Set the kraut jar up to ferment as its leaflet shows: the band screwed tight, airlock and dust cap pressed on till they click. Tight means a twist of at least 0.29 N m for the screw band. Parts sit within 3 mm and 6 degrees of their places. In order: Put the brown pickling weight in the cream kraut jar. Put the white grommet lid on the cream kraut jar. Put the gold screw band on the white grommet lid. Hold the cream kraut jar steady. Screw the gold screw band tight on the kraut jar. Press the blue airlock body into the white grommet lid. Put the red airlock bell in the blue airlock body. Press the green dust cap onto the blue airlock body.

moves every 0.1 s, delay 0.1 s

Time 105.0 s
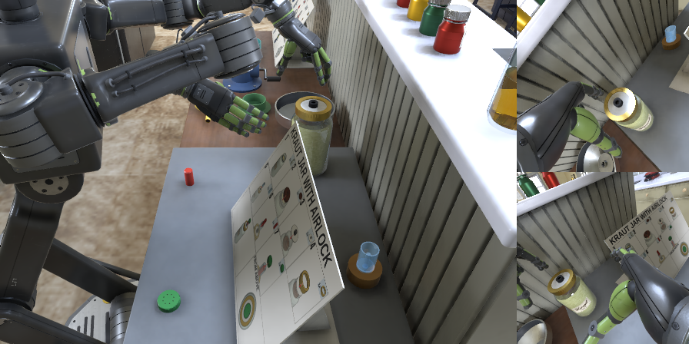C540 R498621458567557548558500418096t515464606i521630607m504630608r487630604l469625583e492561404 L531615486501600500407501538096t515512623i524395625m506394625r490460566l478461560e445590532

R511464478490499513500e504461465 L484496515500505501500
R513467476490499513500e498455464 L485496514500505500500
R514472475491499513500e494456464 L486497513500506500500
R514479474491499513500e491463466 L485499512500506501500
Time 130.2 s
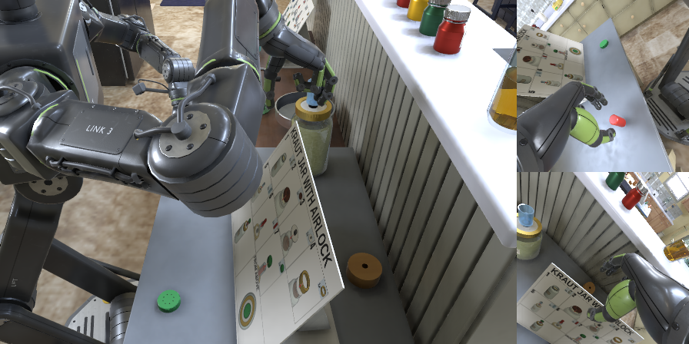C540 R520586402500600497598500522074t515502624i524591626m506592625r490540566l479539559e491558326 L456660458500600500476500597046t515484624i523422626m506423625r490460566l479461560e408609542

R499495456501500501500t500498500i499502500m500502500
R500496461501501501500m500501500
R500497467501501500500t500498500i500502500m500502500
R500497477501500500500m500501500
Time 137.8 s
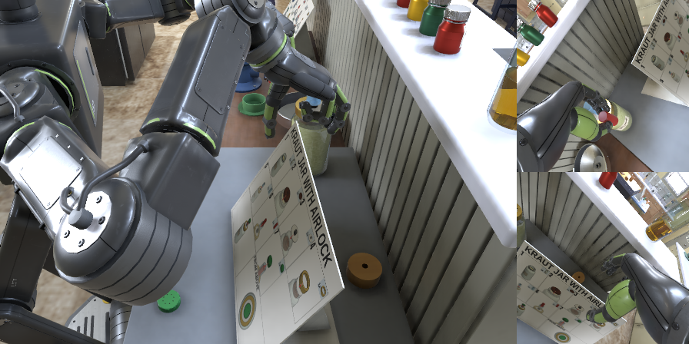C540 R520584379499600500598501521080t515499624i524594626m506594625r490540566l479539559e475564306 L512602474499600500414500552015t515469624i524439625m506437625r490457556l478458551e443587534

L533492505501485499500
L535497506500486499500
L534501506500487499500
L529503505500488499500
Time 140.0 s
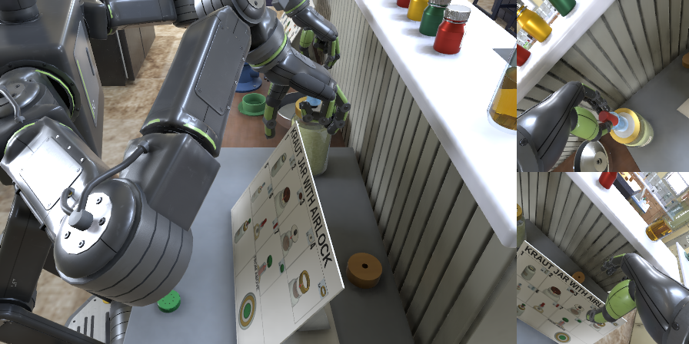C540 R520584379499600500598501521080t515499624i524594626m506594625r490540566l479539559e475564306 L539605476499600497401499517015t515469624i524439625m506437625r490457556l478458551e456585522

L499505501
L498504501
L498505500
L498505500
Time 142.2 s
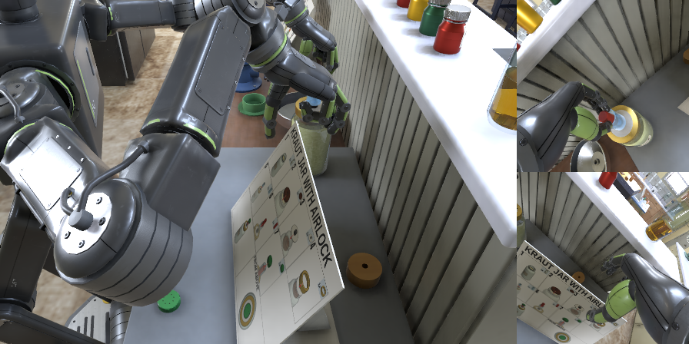C540 R520584379499600500598501521080t515499624i524594626m506594625r490540566l479539559e475564306 L539611477499600497401499517015t515469624i524439625m506437625r490457556l478458551e455588522

Lt501500500i500499500m500501500
Lt501502500i500498500m500498500
Lt500504500i500496500m500496500
Lt500508500i500491500m500491500r500501502l500501501
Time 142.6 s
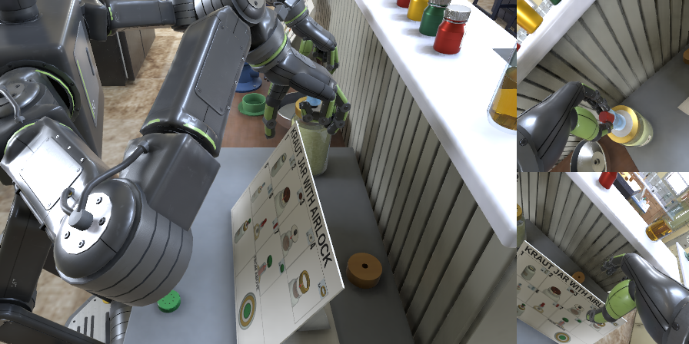C540 R520584379499600500598501521080t515499624i524594626m506594625r490540566l479539559e475564306 L539611477499600497401499517019t515471625i524437625m506436625r490457556l478458551e455588522

Lm500493500r500504503l501503503
Lt500504500m500496500r500501505l500502505
Lr500501504
L498497501r500499505l500500502
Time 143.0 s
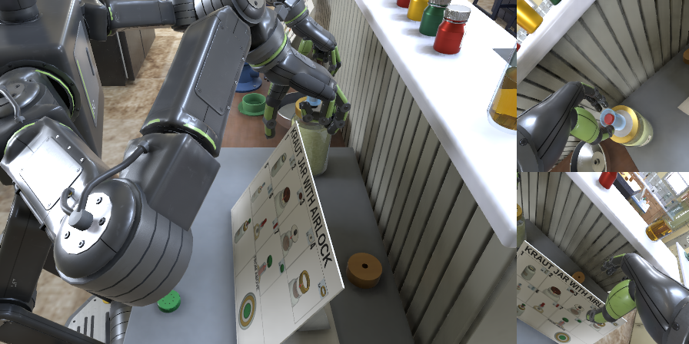C540 R520584379499600500598501521080t515499624i524594626m506594625r490540566l479539559e475564306 L539611477499600497401499517034t515478625i524429625m506428625r490459560l478461555e455588522

L498493501l501500502
L498489500t500506500i500494500m500494500r500500502
L497486499r500500502l500500502e502490500
L496487499l500500502
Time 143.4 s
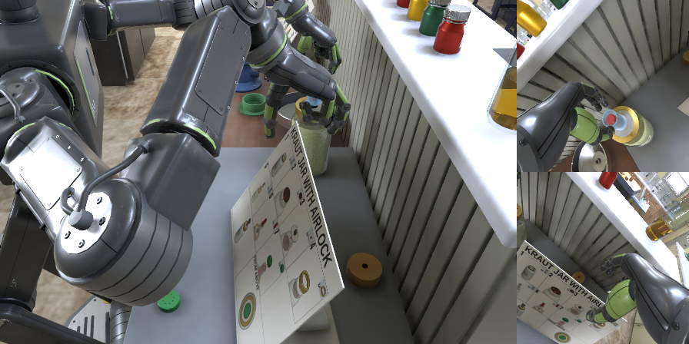C540 R520584379499600500598501521080t515499624i524594626m506594625r490540566l479539559e475564306 L538608477499600497401499517040t515481625i524425625m506425625r490459564l479461557e455587522

Lr500501501
Lr500501501l500500501
hold
hold
L488499498500502500500t500501500i500498500m500499500
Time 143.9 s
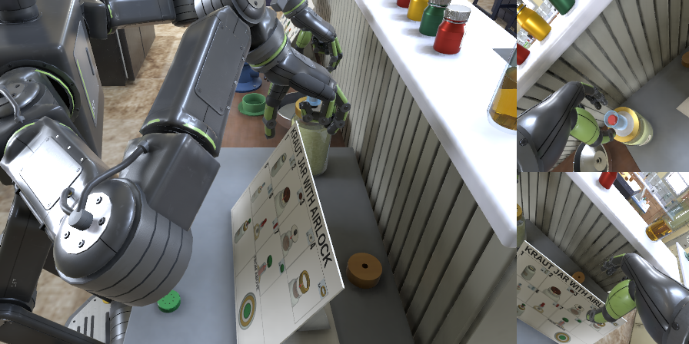C540 R520584379499600500598501521080t515499624i524594626m506594625r490540566l479539559e475564306 L538605477499600497401499517046t515484625i524423625m506422625r490460566l478461559e455584523

L475498496501504500500t500503500i500497500m500497500
L463499495501506499500
L456500493501508499500t500503500i500497500m500497500
L453502492501509500500
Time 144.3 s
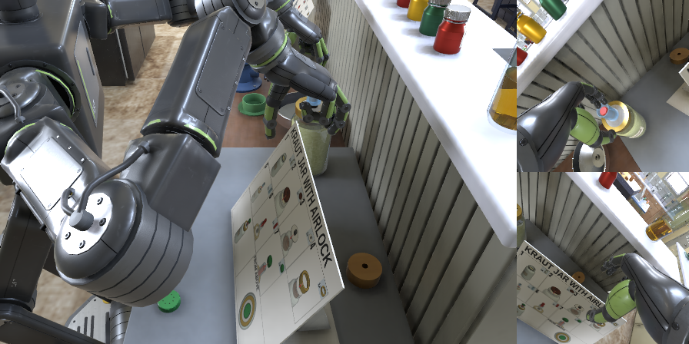C540 R520584379499600500598501521080t515499624i524594626m506594625r490540566l479539559e475564306 L527605475500600498403500523051t515486625i524420625m506420625r490460566l478461559e451586527

L456503492501509500500t500503500i500498500m500498500
L458507493501509500500t500502500
L459511494500509501500t500503500i500497500m500498500
L461517494499509501500
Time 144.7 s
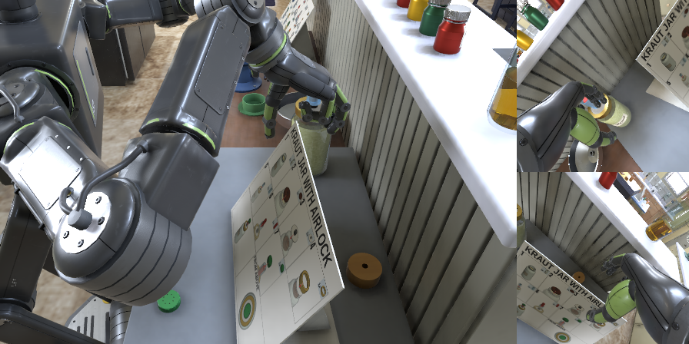C540 R520584379499600500598501521080t515499624i524594626m506594625r490540566l479539559e475564306 L508608471501600500407500536056t515489625i524418625m506418625r490460566l478461559e442589534

L462522493500509501500t500503500i500497500m500497500e476509513
L462528494500510501500
L464531494500509500500t500502500i500498500m500497500
L469531495500508500500t500502500
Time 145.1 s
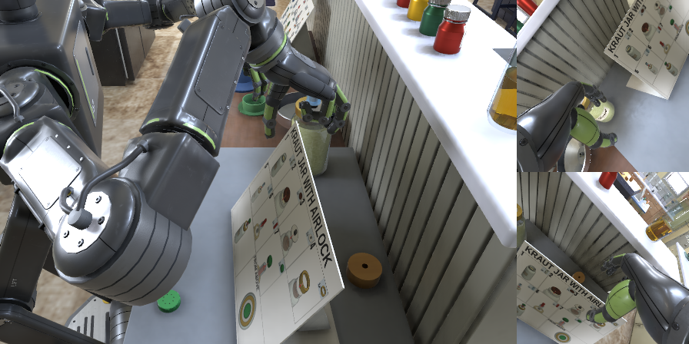C540 R520584379499600500598501521080t515499624i524594626m506594625r490540566l479539559e475564306 L492618469500600500413500549062t515492625i524415625m506415625r490460566l478461559e431593540

L475528496500507500500t500503500i500497500m500497500
L482522497499505501500
L488515498499503501500
L494507499500502500500
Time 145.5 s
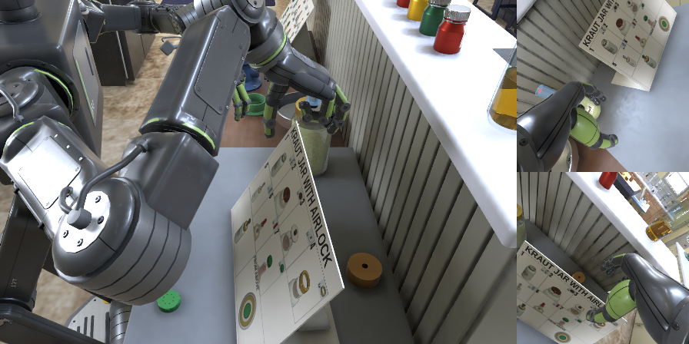C540 R520584379499600500598501521080t515499624i524594626m506594625r490540566l479539559e475564306 L483629467500600500417500556068t515495625i524412625m506412625r490460566l478461559e422598543

hold
L499499500
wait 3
B499500497
B497500487
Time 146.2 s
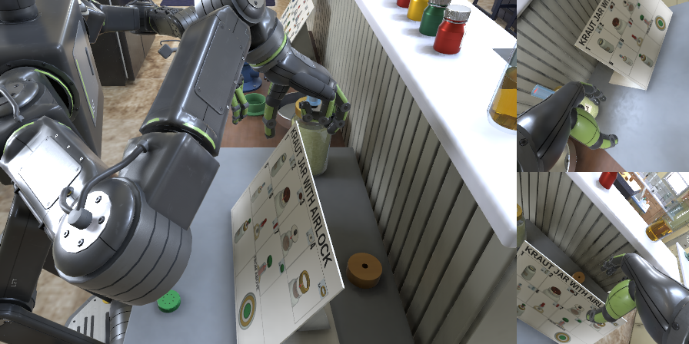C540 R520584379499600500598501521080t515499624i524594626m506594625r490540566l479539559e475564306 L482631467500600500418500557068t515495625i524412625m506411625r490460566l478461559e420599543

B495500473
B492500459
B489501448
B486501438
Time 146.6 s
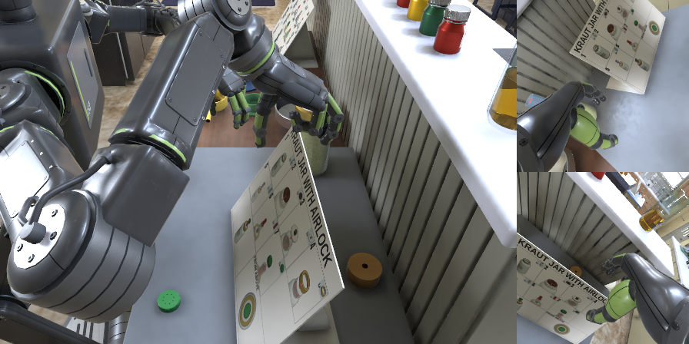C540 R515584371499600500599501514080t515499624i524594626m506594625r490540566l479539559e465564300 L484631461500600500422500563068t515495625i524412625m506411625r490460566l478461559e427599541

B485501431
B485501426
B484501424
B484501426
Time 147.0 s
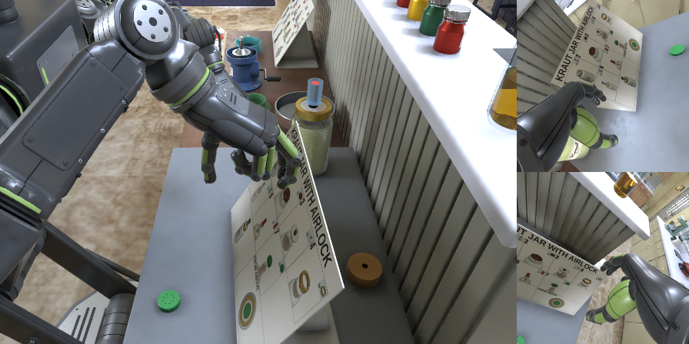C540 R497583347499600500600501494080t515499624i524594626m506594625r490540566l479539559e434564289 L484631442500600500436500577068t515495625i524412625m506411625r490460566l478461559e445599532

B485501431
B487501438
B489500447
B492500459
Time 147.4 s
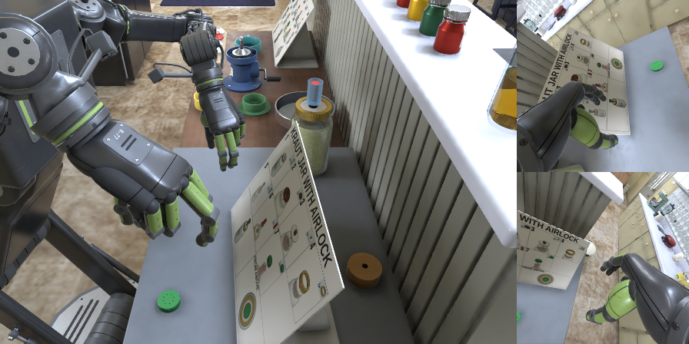C540 R475584327500600501596501473080t515499624i524594626m506594625r490540566l479539559e401564283 L481631423500600500454500589068t515495625i524412625m506411625r490460566l478461559e462599519

B494500471
B497500486
hold
hold
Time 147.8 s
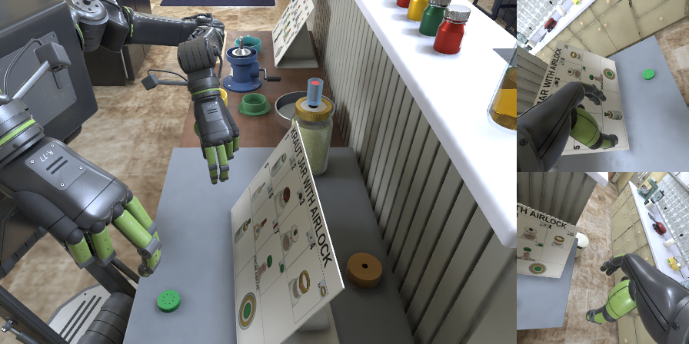C540 R464584320500600501594501465080t515499624i524594626m506594625r490540566l479539559e386564283 L479631414500600500462500593068t515495625i524411625m506411625r490460566l478461559e469599512

hold
hold
hold
hold
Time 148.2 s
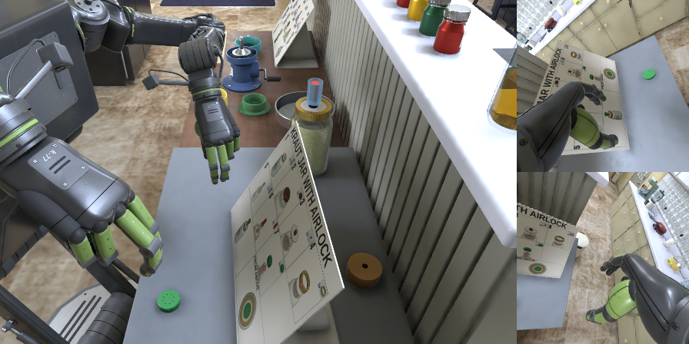C540 R464584320499600500594501465080t515499624i524594626m506594625r490540566l479539559e386564283 L480631415500600500462500592068t515495625i524411625m506411625r490460566l478461559e469599512

hold
hold
L495502491500501500500
L490505479500502500500
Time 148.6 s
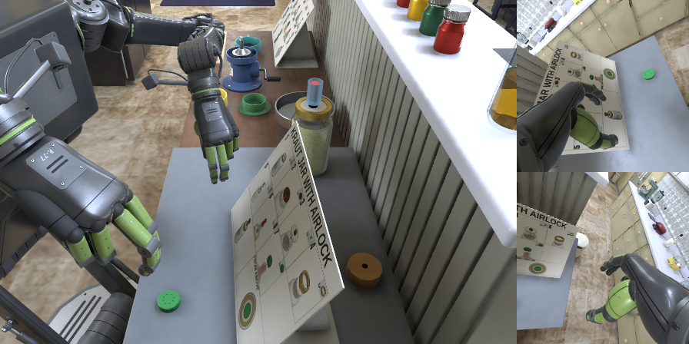C540 R464583320499600500594501465080t515499624i524594626m506594625r490540566l479539559e386564283 L479631415500600500462500592068t515495625i524411625m506411625r490460566l478461559e468599512

L486508469500503500500
L483512464500503500500t500499500i500501500m500501500
L482516462500504500500
L482518465500504499500
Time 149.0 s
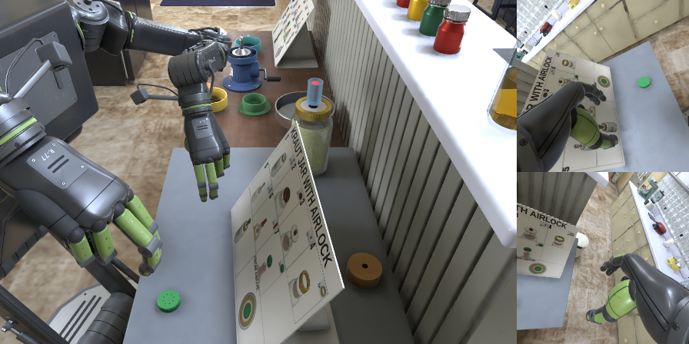C540 R464584320499600500594501465080t515499624i524594626m506594625r490540566l479539559e386564283 L474635403499600500466500594068t515495625i524412625m506412625r490460566l478461559e474605499

L483520467500504499500
L484521468499504500500
L486522470499504500500
L487523471499504500500i500501500
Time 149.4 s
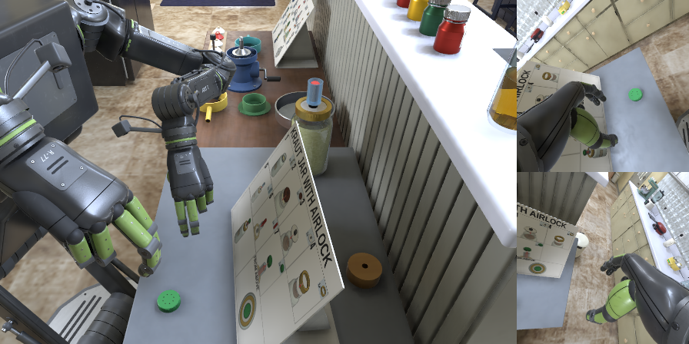C540 R464584320499600500594501465080t515499624i524594626m506594625r490540566l479539559e386564283 L467643388500600500471500596067t515494625i524412625m506412625r490460566l478461559e475613484

L488524472500504500500i499500500
L489526474500503499500
L489528476499503499500
L490527479499503500500
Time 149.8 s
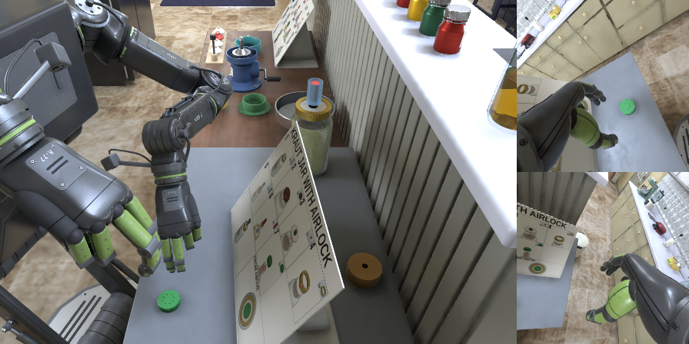C540 R464584320499600500594501465080t515499624i524594626m506594625r490540566l479539559e386564283 L462655375500600501477499597066t515494625i523413625m506412625r490460566l478461559e473620472

L492526483i501500500e493510485
L493524487
L494519491
L496513495
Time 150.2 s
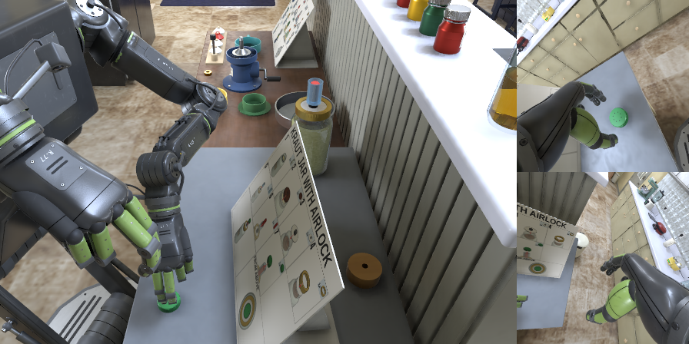C540 R464584320499600500594501465080t515499624i524594626m506594625r490540566l479539559e386564283 L459666367500600501480499598066t515494625i524412625m506412625r490460566l478461559e470625465

L498506498
hold
hold
L500501501
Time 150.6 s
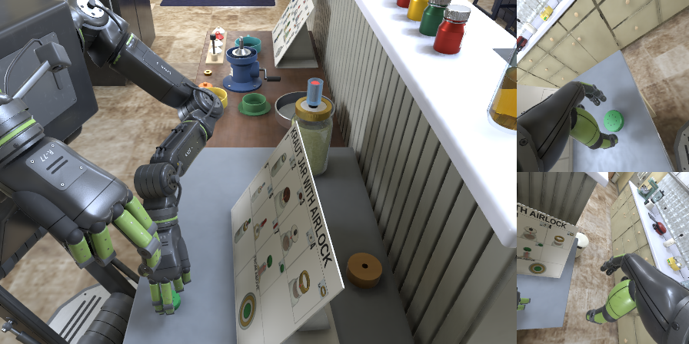C540 R464584320499600500594501465080t515499624i524594626m506594625r490540566l479539559e386564283 L458670365500600500479500598066t515494625i524412625m506412625r490460566l478461559e468627464

L501504501t501495500i499503500m500503500r500500499
L500507501t500501500i499500500m500500501r500500501
L500508501t500496500i500503500m500502500r500500499
L500509501t500500499i500501500m500501500r500500501
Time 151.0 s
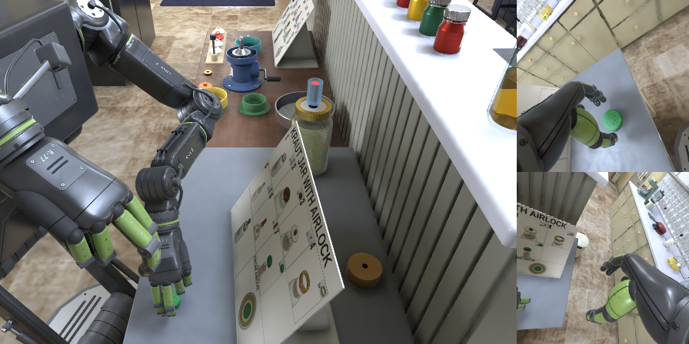C540 R464584320499600500594501465080t515499624i524594626m506594625r490540566l479539559e386564283 L458672365500600500479500598063t515492625i523414625m506414625r490460566l478461559e468628464

L500509501t500501500i501500500m500501500
L500508501t500501500i501500500m500501500
L500507501t500498500i500501500
L500504501t500498500
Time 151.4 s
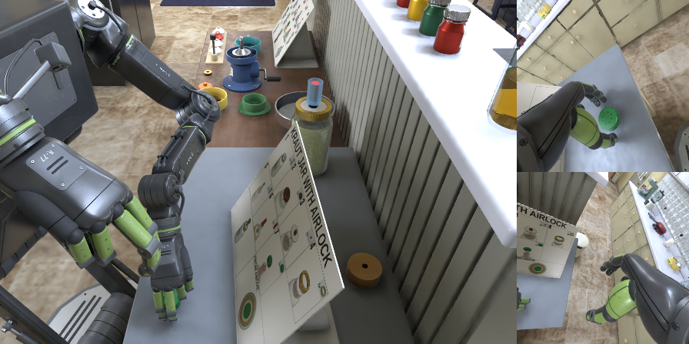C540 R464584320499600500594501465080t515499624i524594626m506594625r490540566l479539559e386564283 L458677365500600500479500598062t515492624i524415625m506415625r490460567l478461559e466629464

L500502501
hold
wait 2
L499500501t500497500i500501500m500501500r500500499
L498500502t500492500i500504500m500504500r500500498l501500499
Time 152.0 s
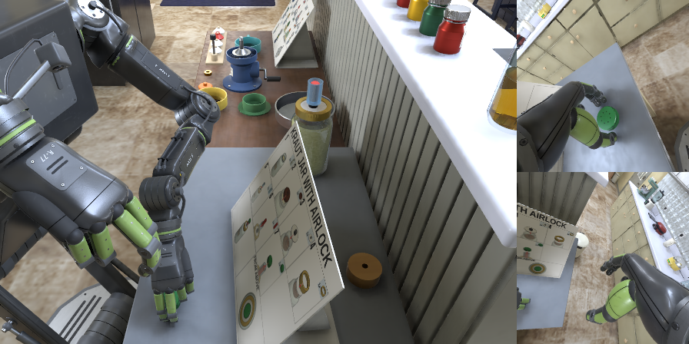C540 R464584320499600501594501465080t515499624i524594626m506594625r490540566l479539559e386564283 L458678365500600500479500598060t515491624i524416625m506415625r490460567l478461559e466629464

Lt500495500i500505500m500505500r500500499l501500501
Lt500496500i500505500m500505500l500500501
Lt500497500i500505500m500505500r500500501
Lt500497500i500505500m500505500
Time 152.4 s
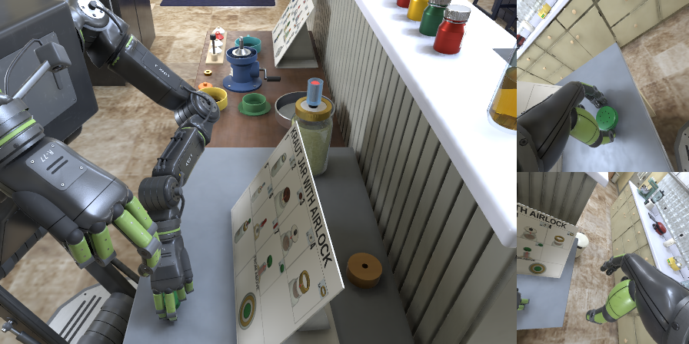C540 R464584320499600501594501465080t515499624i524594626m506594625r490540566l479539559e386564283 L458678365500600500479500598049t515485624i524421625m506420625r490460565l479461560e466630465

L499499501t500496500i500505500m500505500
Lt500496500i500505500m500505500
Lt500501500i500500499m500505500
Lt500497500i500502500m500501500
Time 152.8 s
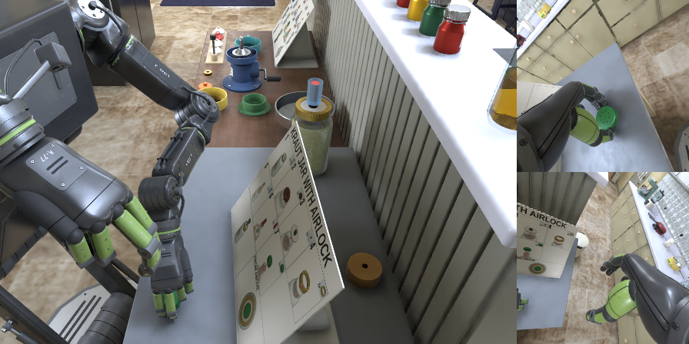C540 R464584320499600501594501465080t515499624i524594626m506594625r490540566l479539559e386564283 L458678365500600500479500598042t515482625i524426626m506426625r490460566l478461560e466630464

Lt501489498i499505499m500503499r500500498l500500498
Lt501481497i499508499m500506498r500500497l501500497
Lt501482496i499508498r500500497
Lt501482496i499510498m500509497r500500497l501499497
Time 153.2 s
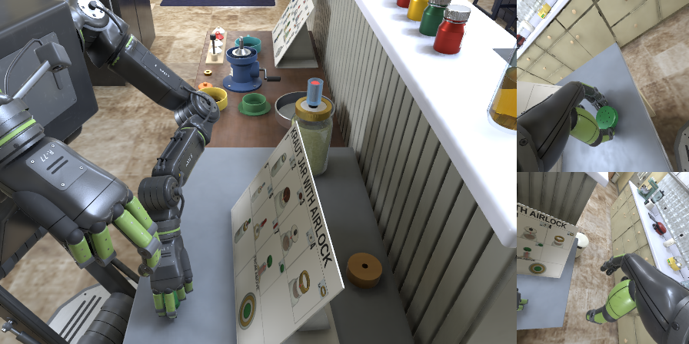C540 R464584320499600500594501465080t515499624i524594626m506594625r490540566l479539559e386564283 L458678365500600500479500598039t515481624i524426625m506426625r490460564l479461558e466630464

L500500501r500500497
Lr500500497l500500498
Lm500508498r500500497l500500498
hold
Lr500499497l500499498
hold
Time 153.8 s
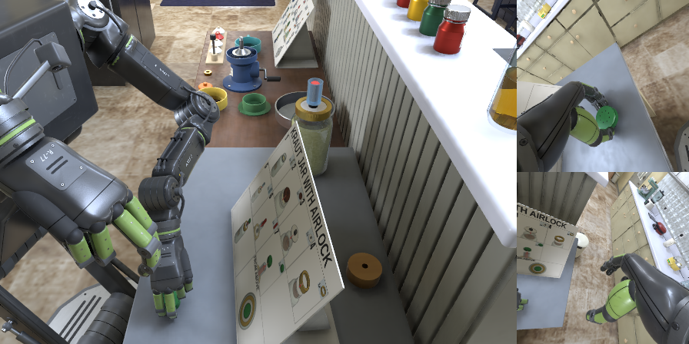C540 R464584320499600500594501465080t515499624i524594626m506594625r490540566l479539559e386564283 L458678365500600500479500598039t515481624i524426625m506427625r490460559l479460554e466630464

L500494501
L501483502r499499499l500499499
L501473504
L501467507500499499500
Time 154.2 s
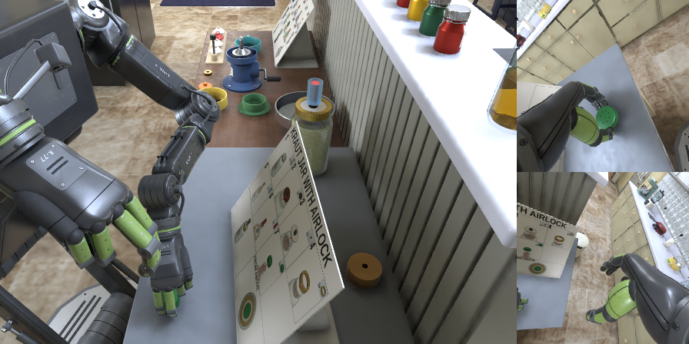C540 R464584320499600501594501465080t515499624i524594626m506594625r490540566l479539559e386564283 L458675365500600500479500598039t515481624i524426625m506427625r490459557l479459552e466629464

L501466511r500498499l500500499e512486506
L503469516500499500500
L507474523
L509476529500498501500
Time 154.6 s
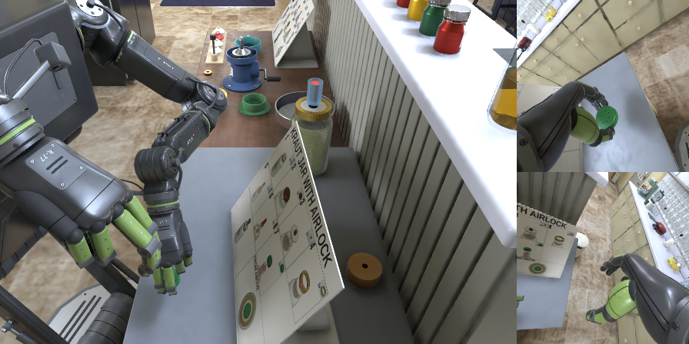C540 R464584320499600501594501465080t515499624i524594626m506594625r490540566l479539559e386564283 L459662369501600500478500598039t515481624i524426625m506427625r490457556l478458551e471624467

L510477534
L511479539500499500500
L513481542500499500500
L516482544500498500500
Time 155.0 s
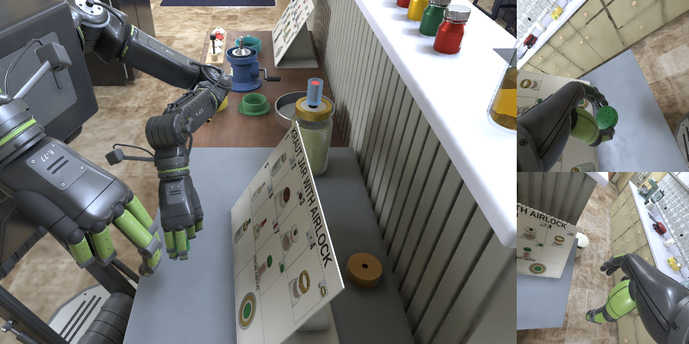C540 R464584320499600501594501465080t515499624i524594626m506594625r490540566l479539559e386564283 L464652383500600500476500597039t515481624i524426625m506427625r490457556l478458551e473618481

L516482545
L516481546500499500500
L515481545500499500500
L515480545501498500500e486469544
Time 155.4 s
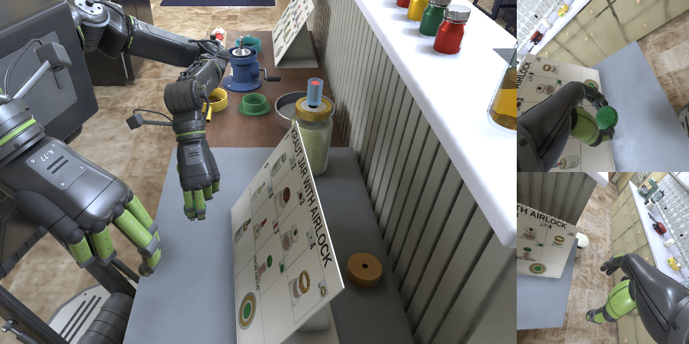C540 R464584320499600501594501465080t515499624i524594626m506594625r490540566l479539559e386564283 L471645402501600499474501597039t515481624i524426625m506427625r490457556l478458551e471609501

L515479542501497500500
L515478538500495500500
L515478536500493501500
L516477535500492501500
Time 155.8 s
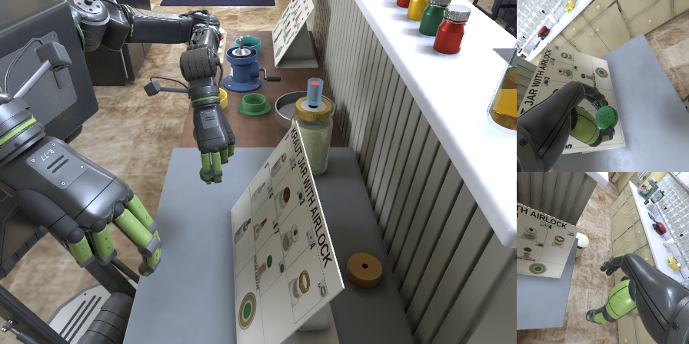C540 R464584321499600501594501465080t515499624i524594626m506594625r490540566l479539559e386564283 L478636420501600499469501595039t515481624i524426625m506427625r490457556l478458551e464596519

L518476534500491500500
L520476534500490500500
L520477535500490500500
L519477534500491500500
